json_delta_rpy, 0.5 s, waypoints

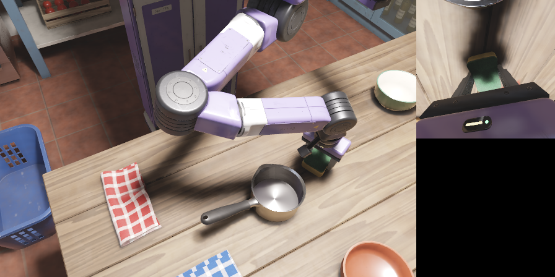R 580 27 20, -10 24 -97, -93 -37 1, 61. Camera 914 -504 823, -54 28 -80, 46 89 0

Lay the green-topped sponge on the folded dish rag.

{"arm": {"position": {"x": 0.1, "y": -0.2, "z": 10.5}, "grip": 0.45}}
